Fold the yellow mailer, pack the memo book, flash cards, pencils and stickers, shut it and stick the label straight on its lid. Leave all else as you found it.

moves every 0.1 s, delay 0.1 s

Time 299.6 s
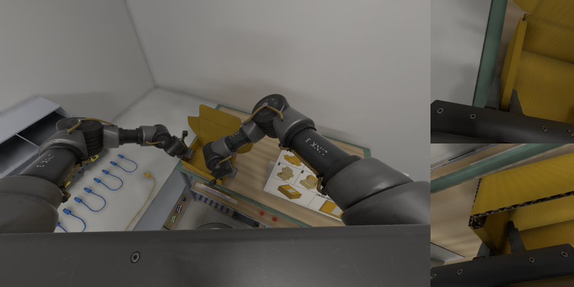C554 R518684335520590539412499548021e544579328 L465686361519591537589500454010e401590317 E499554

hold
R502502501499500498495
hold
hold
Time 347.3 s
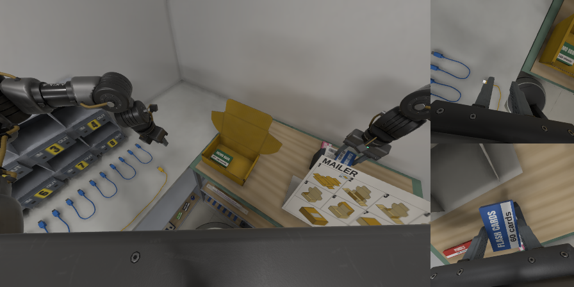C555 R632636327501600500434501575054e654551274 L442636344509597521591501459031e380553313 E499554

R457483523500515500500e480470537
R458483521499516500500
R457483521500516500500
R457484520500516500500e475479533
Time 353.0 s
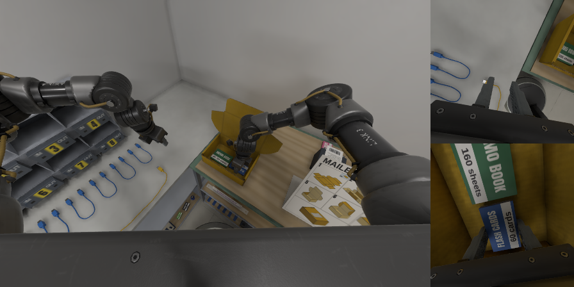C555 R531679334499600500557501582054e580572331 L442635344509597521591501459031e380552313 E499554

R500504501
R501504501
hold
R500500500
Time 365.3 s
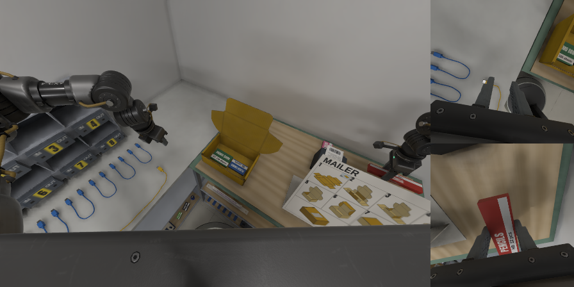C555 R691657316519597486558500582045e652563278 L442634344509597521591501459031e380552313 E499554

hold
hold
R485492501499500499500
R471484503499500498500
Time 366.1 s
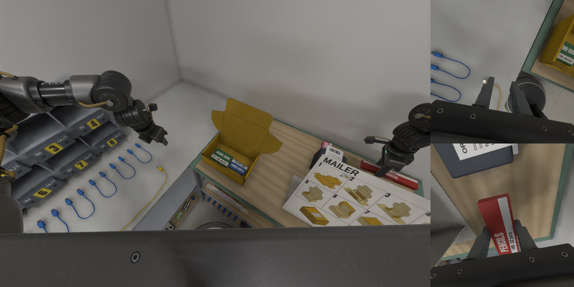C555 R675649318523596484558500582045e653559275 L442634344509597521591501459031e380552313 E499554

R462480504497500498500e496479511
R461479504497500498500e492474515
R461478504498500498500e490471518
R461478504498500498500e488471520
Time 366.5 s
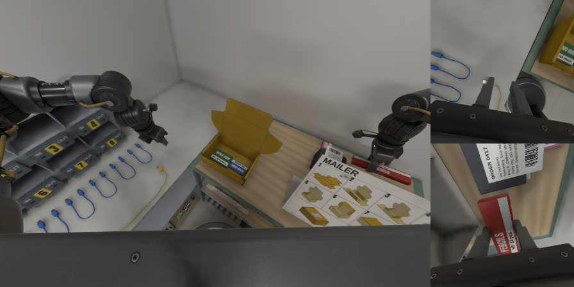C555 R660640319526595482557500582045e651549280 L442634344509597521591501459031e380552313 E499554

R459479508498500497500e483472526
R458481513497500497500e478474533
R457482515497500497500e473476536
R455480517497500497500e469474537
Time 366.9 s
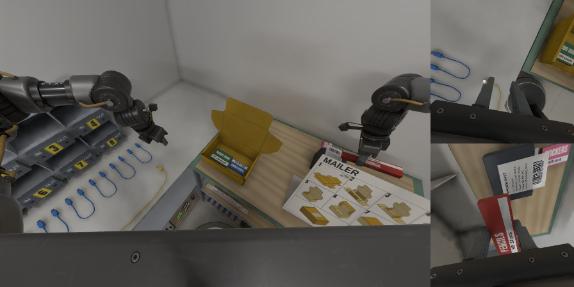C555 R644634324530593479557500582045e643540291 L442635344509597521591501459031e380552313 E499554

R455481515497500497500e464471536
R456480515497500497500e461471535
R457480515497500497500
R458479516498500497500e457476530
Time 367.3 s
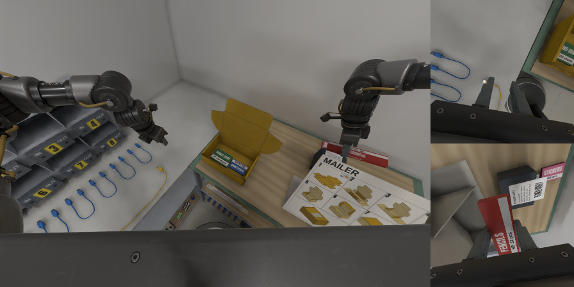C555 R628626329534591476557500582045e629529305 L442635344509597521591501459031e380552313 E499554

R458480516498500497500
R457479516498500497500e452475525
R454481511498500498500e454478521
R452482506498500498500
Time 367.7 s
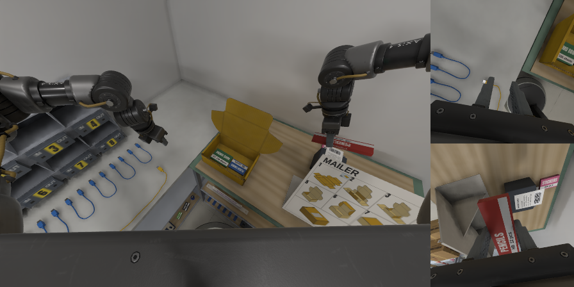C555 R613619335538589474557500582045e616522312 L442635344509597521591501459031e380552312 E499554

R450483502e457483514
R450483502499500499500e455481511
R450483503499500499500
R450484502e455485507
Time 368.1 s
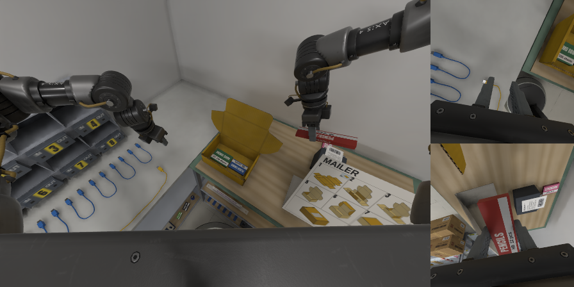C555 R591611336540587472557500582045e594513319 L442634344509597521591501459031e380552313 E499554

R452491494500500501500e465485503
R456500484502500503500
R458506477502500504500
R459507475503500505500
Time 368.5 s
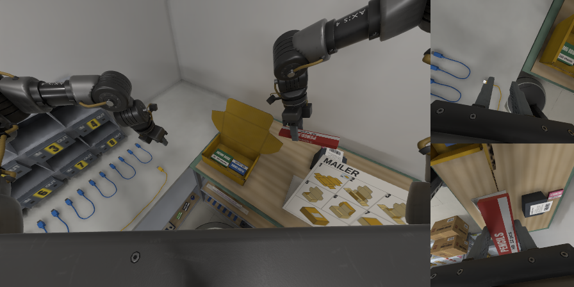C555 R573610332538589474557500582045e585510320 L442635344509597521591500459031e380552313 E499554

R458506475502501505500e490500502
R456507478503501505500
R454511491503500505500e482512509
R454517506503499505500
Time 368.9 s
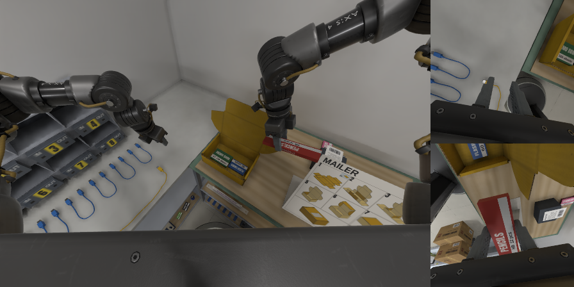C555 R556613324533592477557500582045e579511322 L442634344509597521591501459031e380552313 E499554

R456520517503500506500
R458521521504500506500
R458521520504500506500
R456521518504499505500
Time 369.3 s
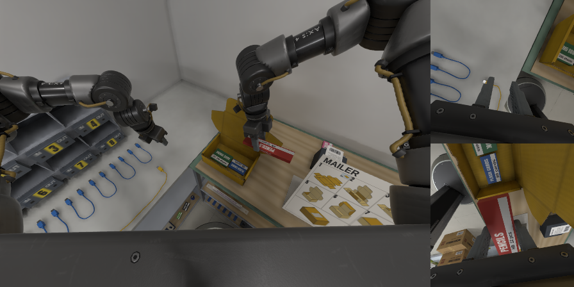C555 R539621331526595481557501582045e569519326 L442634344509597521591501459031e380552312 E499554

R455521517504499505500e467518507
R454522518504500505500
R455522519504500506500
R459524519504500505500
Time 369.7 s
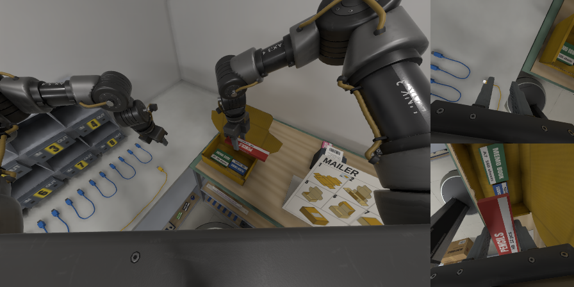C555 R522630338520597485557501582045e556527329 L442635344509597521591501459031e380552313 E499554

R472530517503499504500
R484538514
R492542513
R495539512e488537503
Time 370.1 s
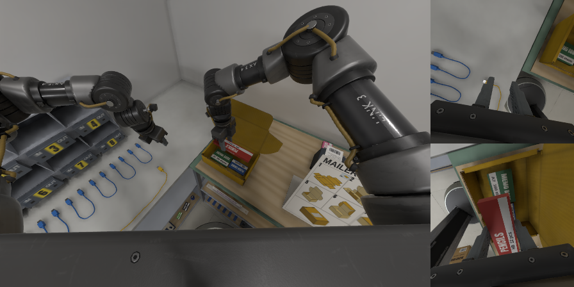C555 R513643344516598488556501583045e548540331 L442635344509597521591501459031e380552313 E499554

R497525508
hold
hold
hold
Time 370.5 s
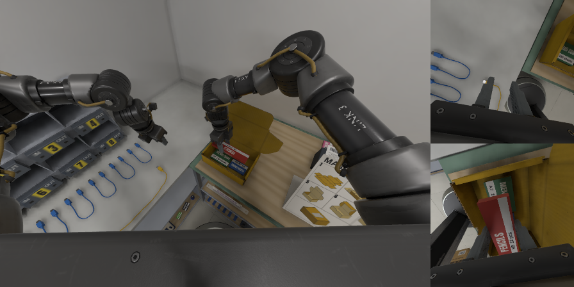C555 R512649346516598488556501583045e546545331 L442634344509597521591501459031e380551312 E499554

hold
hold
hold
hold
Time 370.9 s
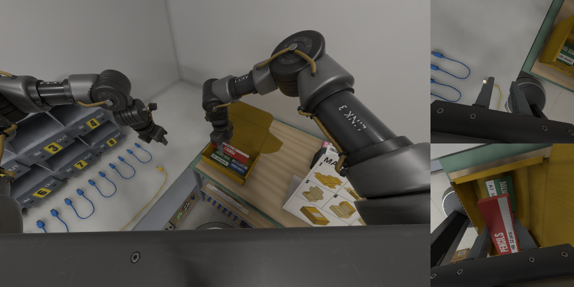C555 R512649346516598488556501583045e546545331 L442634344509597521591501459031e380551312 E499554

R501500500
hold
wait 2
R500513501
R501527503500501499500e497529502
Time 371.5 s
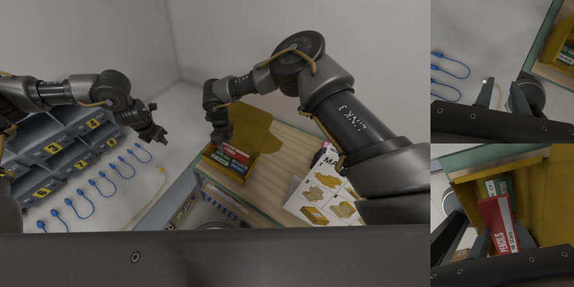C555 R512650346516598488556501583045e546546331 L442634344509597521591501459031e380551313 E499554

R501536503
R501535504e496536499
R500529502
R501524500e499525498
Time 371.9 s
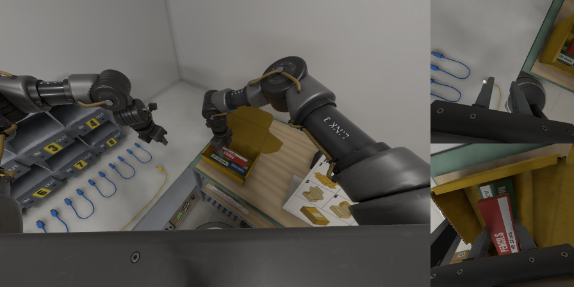C555 R513664347517598488557501582045e544560331 L442634344509597521591501459031e380551312 E499554

R501521499
R501520500
R501514500
R500506500
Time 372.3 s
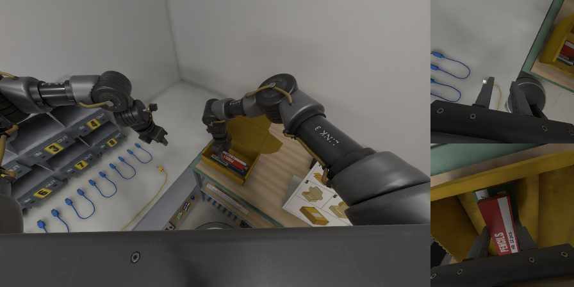C555 R513672347517598488557500582045e543567330 L442635344509597521591501459031e380552313 E499554

hold
hold
hold
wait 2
R500502500
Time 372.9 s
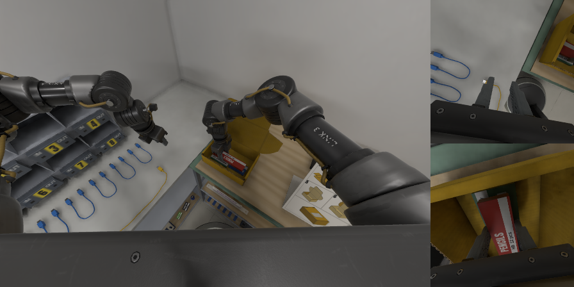C555 R513672347517598488557500582045e543567330 L442635344509597521591501459031e380552313 E499554

R500503500
R500504500
R500504500
R500504500e501508499
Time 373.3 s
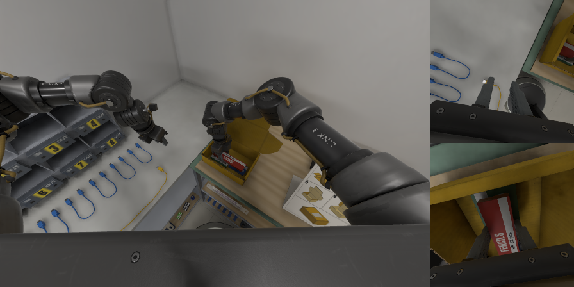C555 R513674347517598488557500582045e543569330 L442634344509597521591501459031e380552313 E499554

R500504500
R501504500
R501504501
R500505500
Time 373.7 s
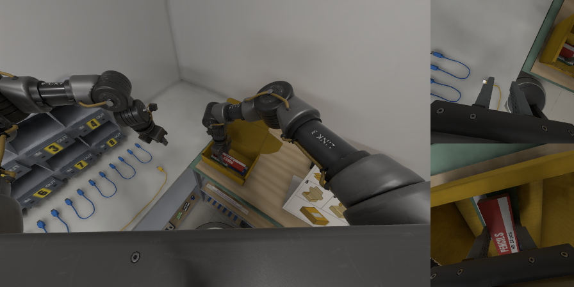C555 R513675347517598488557500582045e543571329 L442634344509597521591501459031e380552313 E499554

R500504500
R500503500
R500500500
hold
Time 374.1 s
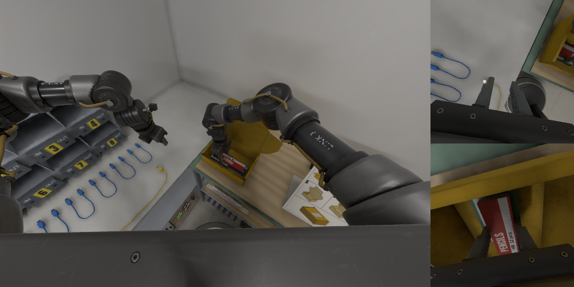C554 R513676348517598488557500582045e542572329 L442634344509597521591501459031e380552313 E499554

hold
hold
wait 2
R500500500500500500521
hold
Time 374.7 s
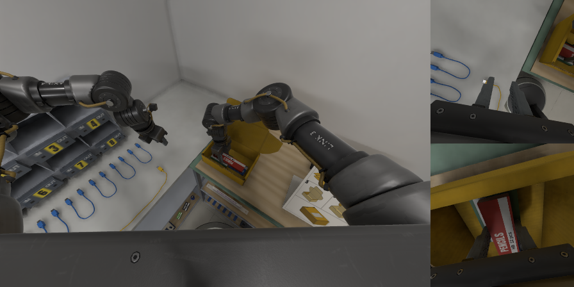C555 R513676347517598488557500582045e543572329 L442634344509597521591501459031e380552313 E499554

hold
hold
hold
hold
R501483499
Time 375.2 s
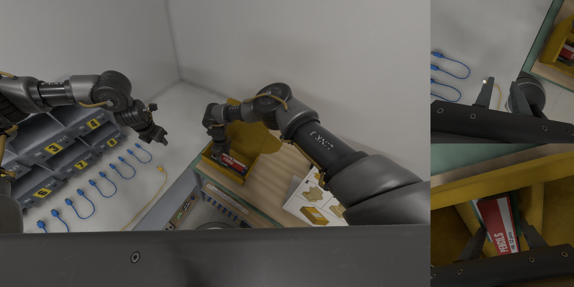C555 R513676347517598488557500582065e543572329 L442634344509597521591501459031e380552313 E499554

R501465499
R501453499
R500453497500499500500
R499454496
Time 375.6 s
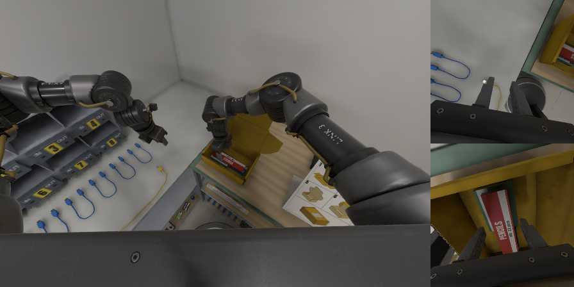C555 R513663347517598488557500582066e547561331 L442634344509597521591501459031e380552313 E499554

R499453497e506460502
R504456493500500502500e515456501
R511458488502501503500
R515459483502501504500e535462500
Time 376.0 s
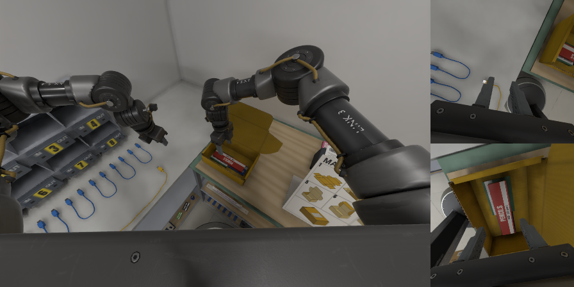C555 R514646345516598489556500583066e554545332 L442635344509597521591500459031e380552312 E499554

R514461483502501504500e530460496
R509474488
hold
hold
